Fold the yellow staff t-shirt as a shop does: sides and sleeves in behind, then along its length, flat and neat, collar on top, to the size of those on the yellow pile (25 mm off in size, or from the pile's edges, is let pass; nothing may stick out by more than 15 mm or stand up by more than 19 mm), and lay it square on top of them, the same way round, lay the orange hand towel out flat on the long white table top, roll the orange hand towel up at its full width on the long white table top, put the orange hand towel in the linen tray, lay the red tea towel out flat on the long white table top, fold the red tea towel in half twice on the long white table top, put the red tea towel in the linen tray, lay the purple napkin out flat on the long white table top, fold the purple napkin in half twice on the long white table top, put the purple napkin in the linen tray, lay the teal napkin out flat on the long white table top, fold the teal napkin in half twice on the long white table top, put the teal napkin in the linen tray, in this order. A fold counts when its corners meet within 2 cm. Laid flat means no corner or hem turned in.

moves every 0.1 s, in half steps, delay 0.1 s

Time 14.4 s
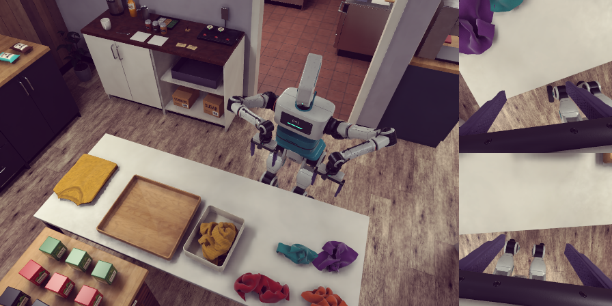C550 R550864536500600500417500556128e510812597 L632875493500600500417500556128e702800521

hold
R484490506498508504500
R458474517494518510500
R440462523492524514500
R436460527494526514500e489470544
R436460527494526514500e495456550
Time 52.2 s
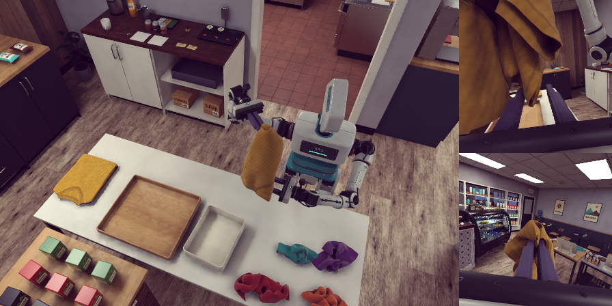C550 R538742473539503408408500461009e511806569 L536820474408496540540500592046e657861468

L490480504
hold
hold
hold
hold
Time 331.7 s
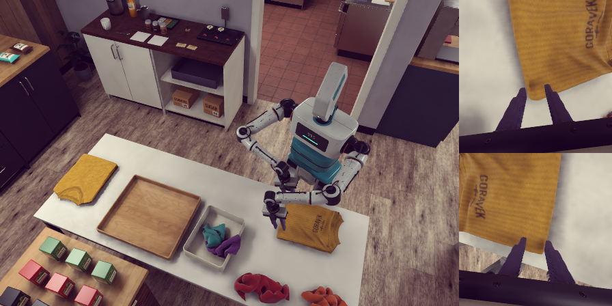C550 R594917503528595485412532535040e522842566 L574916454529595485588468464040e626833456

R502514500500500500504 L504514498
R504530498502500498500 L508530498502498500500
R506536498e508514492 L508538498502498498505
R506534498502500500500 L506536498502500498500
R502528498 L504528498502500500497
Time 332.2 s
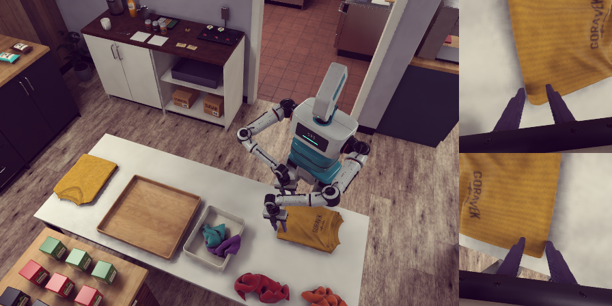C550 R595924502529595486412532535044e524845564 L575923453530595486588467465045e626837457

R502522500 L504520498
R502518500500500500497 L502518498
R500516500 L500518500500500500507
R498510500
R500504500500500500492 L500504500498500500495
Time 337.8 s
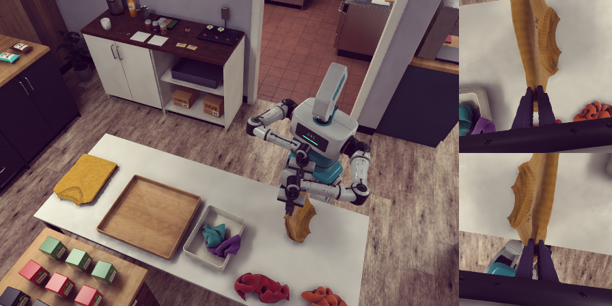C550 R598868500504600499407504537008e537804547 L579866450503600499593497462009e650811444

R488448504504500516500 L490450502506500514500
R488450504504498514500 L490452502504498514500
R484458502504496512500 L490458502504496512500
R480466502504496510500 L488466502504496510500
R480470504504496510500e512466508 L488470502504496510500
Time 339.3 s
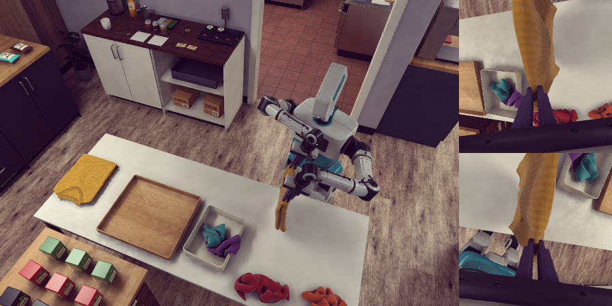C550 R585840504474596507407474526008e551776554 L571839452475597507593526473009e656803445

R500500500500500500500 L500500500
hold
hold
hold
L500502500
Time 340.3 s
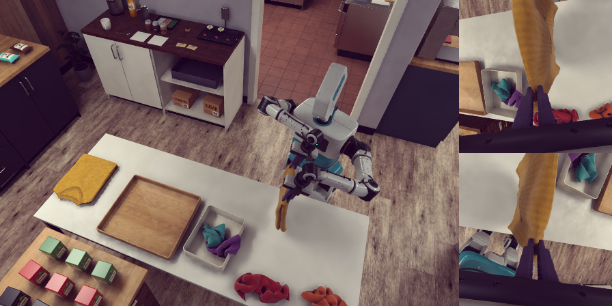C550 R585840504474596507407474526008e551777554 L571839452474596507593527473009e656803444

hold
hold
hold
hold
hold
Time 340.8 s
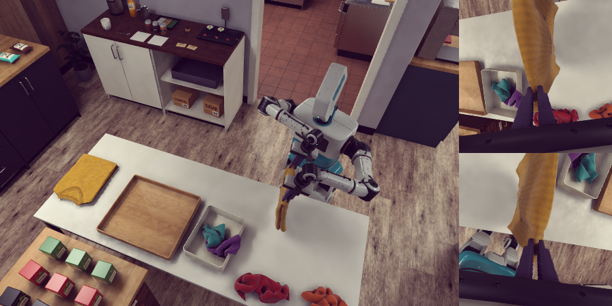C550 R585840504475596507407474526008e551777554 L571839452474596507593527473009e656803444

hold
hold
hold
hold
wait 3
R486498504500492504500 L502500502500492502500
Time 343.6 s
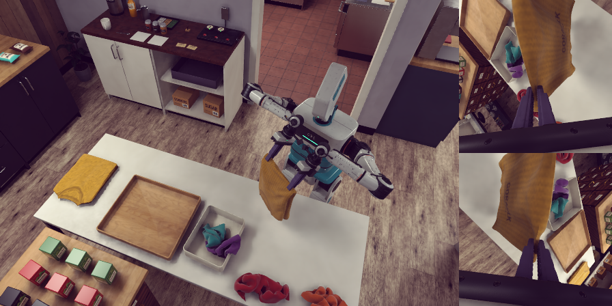C550 R552838515453584473427446459008e529777584 L579838470452584473573555541008e669798444

R484498500498482506500 L510498518498482504500
R488500498498484506500 L508500516498484504500
R488500498496484504500 L510502514496484504500
R486498498496484504500 L510500516496484504500
R486498498496484504500 L510498516496484504500e484476514
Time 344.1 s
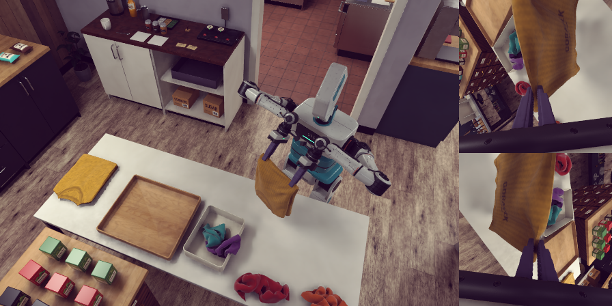C550 R548838515454581463437441449008e525781592 L582838475454581463564559550008e665793447

R486500496496484506500 L510500516496484504500
R488500498496484506500 L510500514498484504500
L506500510498490502500
hold
R500500498
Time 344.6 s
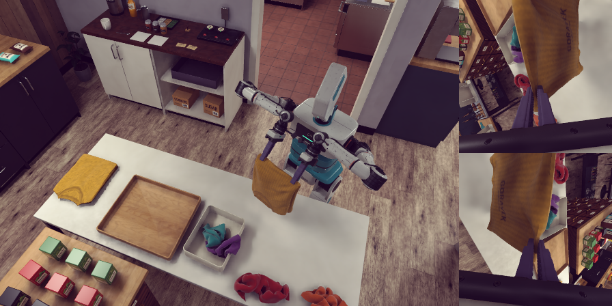C550 R545838514456578456444438445008e522784597 L583838478456579456557562555008e661789449

hold
hold
hold
hold
hold
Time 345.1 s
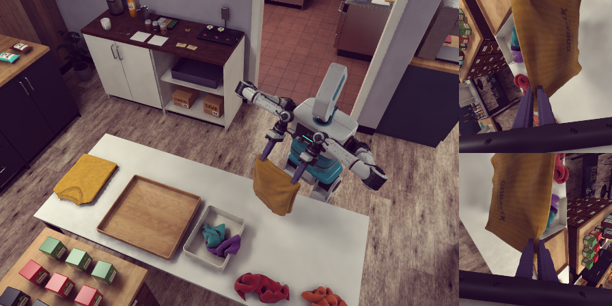C550 R545838514456578456444438445008e522784596 L583838478456579457557562555008e661789449

hold
hold
R500498500500498500500
hold
hold
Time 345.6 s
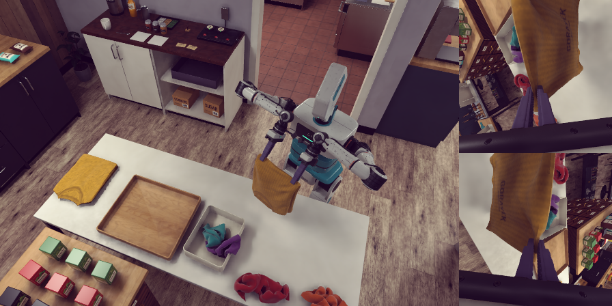C550 R545838514456579456445438444008e522784597 L583838478456579457557562555008e661789449

hold
hold
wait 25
B494500492
B483500477
B470501460
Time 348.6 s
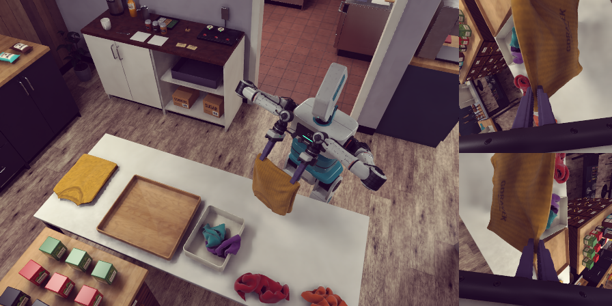C550 R545838518455579458443439446008e525784602 L582838481455579458558561553008e659789451

R504496508 L502494508 B460502447
R502498506 B454503439
B452503436
R500500500500502500500 L500500498 B454503437
B459502444
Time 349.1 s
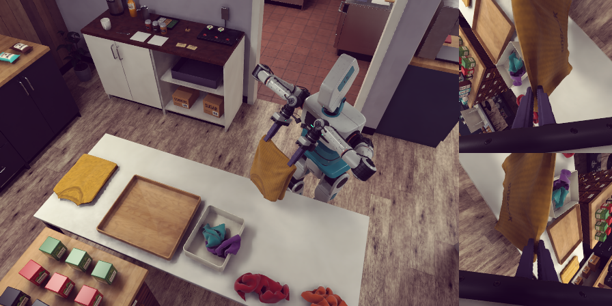C550 R556838557446578469432438461008e555784643 L584837512447579469569562538008e651789465

B468501456
B479501472
R498500496 L498502496 B492500488
R498502494 B500500493
L498502496 B502500486
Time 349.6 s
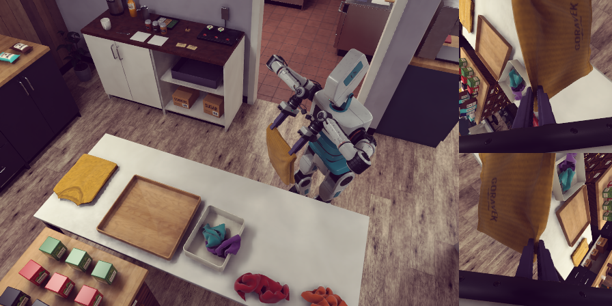C550 R563838572443578475428438468008e570784657 L586838524444579475572562531008e648789471

R498500500 B501500474
L502498504 B500500463
B499500453
R500500502 B499500444
R500500502 L498500502 B499500437
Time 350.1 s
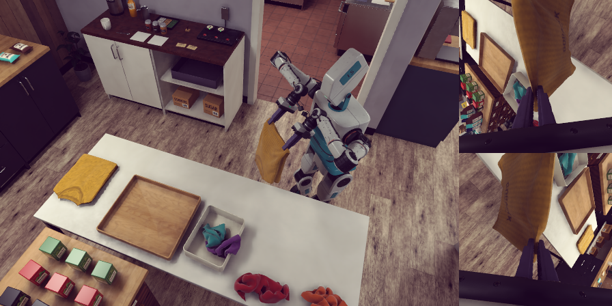C550 R561838588440579483424438479008e581784671 L576838537441579484576562520008e630789475

B500500431
B500500426
B500500424
B500500423
B500500423
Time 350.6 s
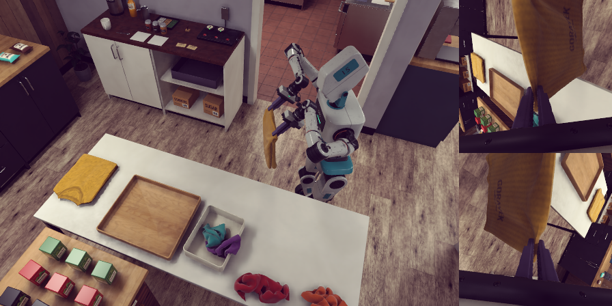C550 R565838619438579501422438501008e607784693 L565838566438579501579562498008e600789491

B500500425
B500500429
B500500435
B500500441
B500500449
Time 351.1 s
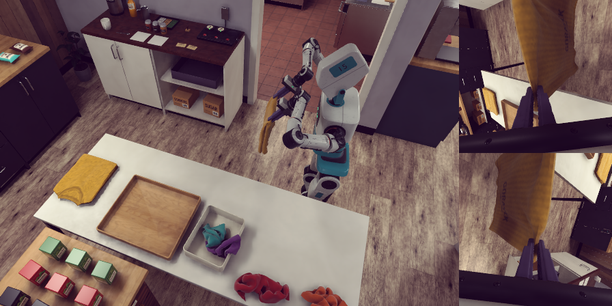C550 R576838645440578517425438521008e637784706 L563838594441579517575562478008e576789513

L500500498 B500500458
B500500468
B500500479
L500498498 B500500490
R498500498 B501500498
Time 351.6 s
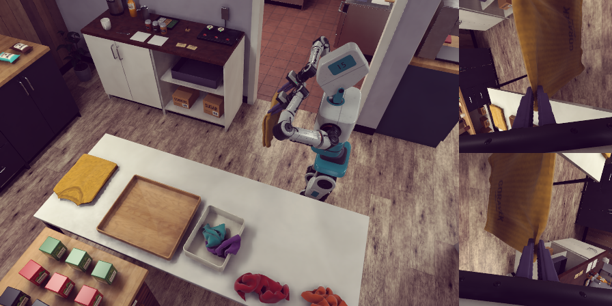C550 R583838655443579523427438529008e649784709 L564838606443579523573562470008e569789523

L500500498 B504500500
B508500500
B512500500
B516500500
B520500500
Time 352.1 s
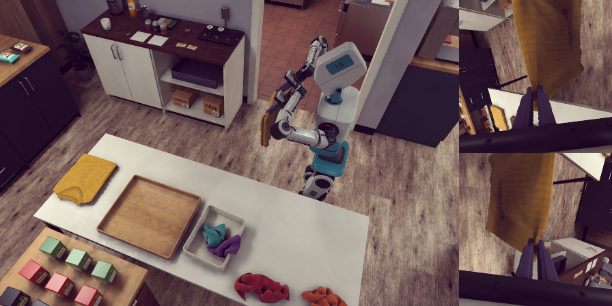C550 R578838657442578523427438529008e644784710 L559838607443579523573562470008e564789525

B523500500
B527500500
B531500500
B534500500
B537500500
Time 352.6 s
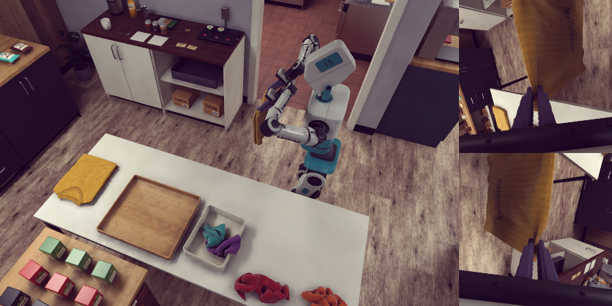C550 R563838662443578523427438529008e630784716 L545838613443579523573562470008e549789531

B540500500
B543500500
B546500500
B550500499
B553500499
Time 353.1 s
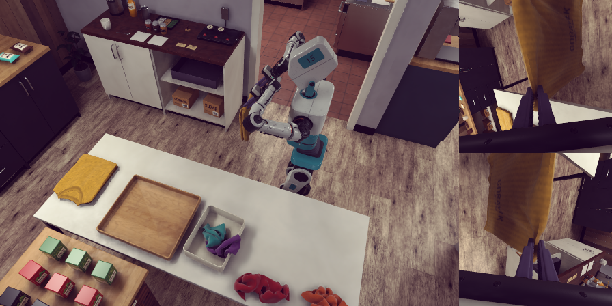C550 R541838672443578523427438529008e607784725 L522838622443579523573562470008e527789540

B555500500
B557500500
B560500500
B562500500
B564500500
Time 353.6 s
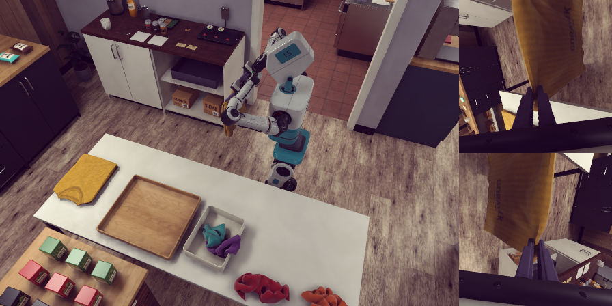C550 R511838684443578523427438530008e577784737 L492838634443579523573562470008e497789552

B566500500
B568500500
B570500500
B571500500
B572500500
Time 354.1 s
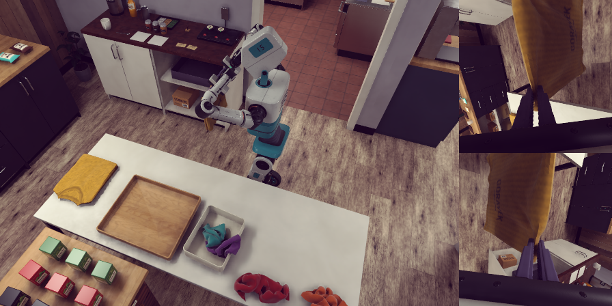C550 R475838698443579523427438530008e542784751 L457838648443579523573562470008e461789566

B573500500
B574500500
B574500500
B574500499
B575500499
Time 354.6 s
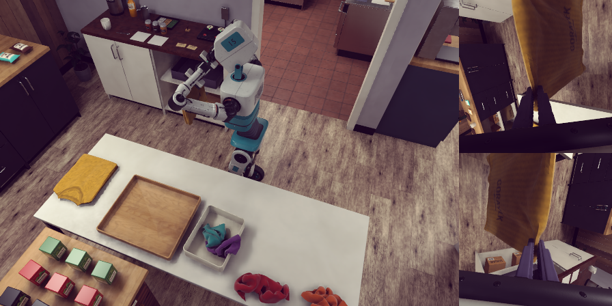C550 R437838713443579523427438530008e504784767 L419838663443579523573562470008e423789581

B575500500
B575500500
B574500500
B574500500
B573500500
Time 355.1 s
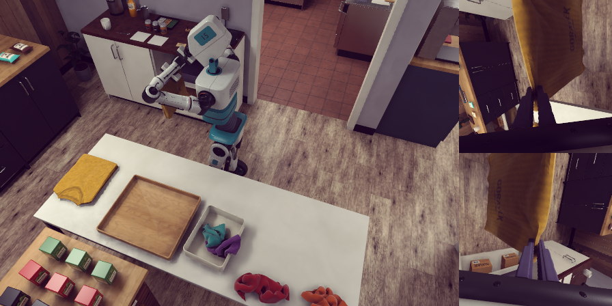C550 R399838729443579523427438530008e466784782 L380838679443579523573562470008e385789597

B572500500
B571500500
B570500500
B568500500
B566500500
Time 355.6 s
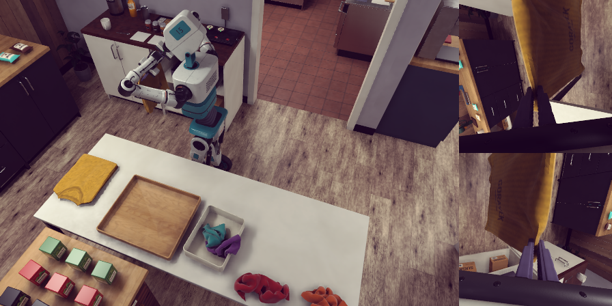C550 R363838743443579523427438530008e430784797 L344838694443579523573562470008e349789611

B565500500
B563500500
B560499499
B558499499
B555500500
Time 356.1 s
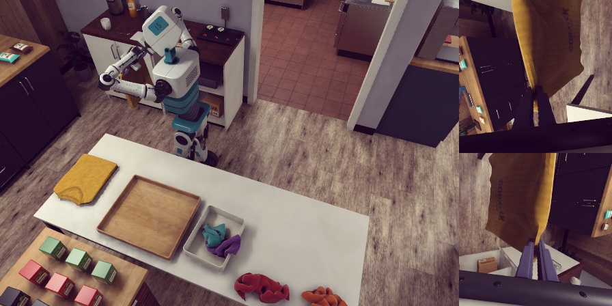C550 R331838756443579523427438530008e398784810 L312838707443579523572562470008e317789625

B553501500
B550500500
B547500500
B544500500
B541500500
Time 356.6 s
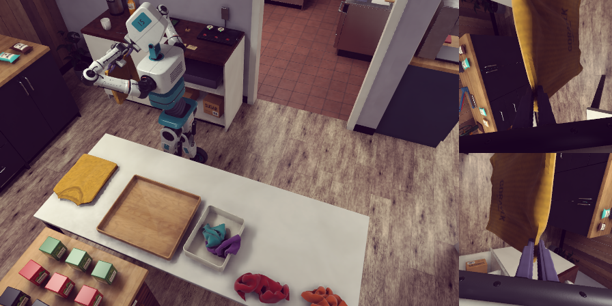C550 R306838766443579523427438530008e373784820 L287838717443579523573562470008e292789635

B538500500
B534500500
B531500500
B527500500
B524500500
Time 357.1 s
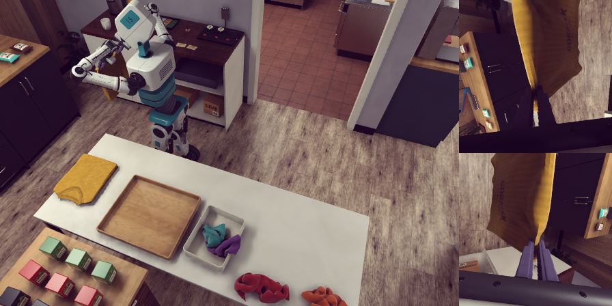C550 R289838773443579523427438530008e356784827 L270838724443579523573562470008e275789641

B520500500
B516500500
B512500500
B509500500
B505500500
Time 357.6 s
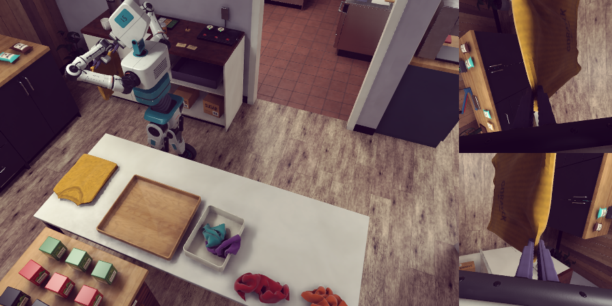C550 R281838776443579523427438530008e348784830 L263838727443579523573562470008e267789645

hold
hold
hold
hold
hold
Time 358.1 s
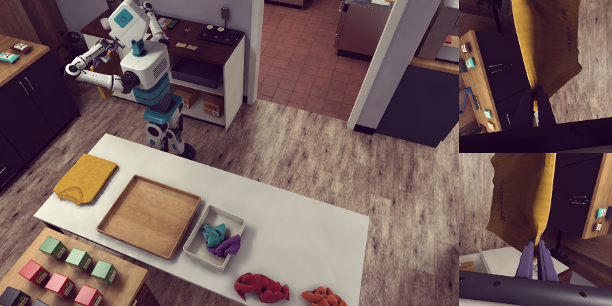C550 R281838776443578523427438530008e348784830 L262838727443579523572562470008e267789645

hold
hold
hold
hold
hold
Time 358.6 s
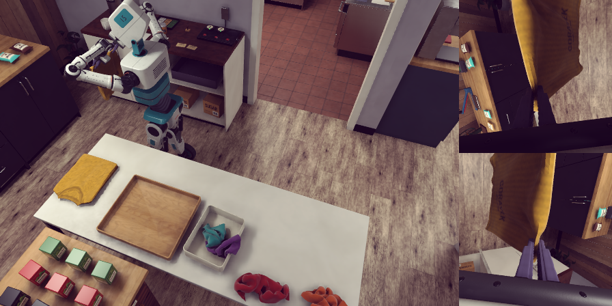C550 R281838776443579523427438530008e348784830 L262838727443579523572562470008e267789645

hold
hold
hold
hold
hold
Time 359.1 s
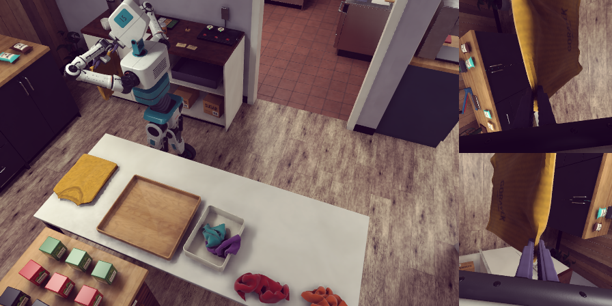C550 R281838776443579523427438530008e348784830 L262838727443579523572562470008e267789645

hold
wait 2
B501500501
B502500507
B503500515
B505500524
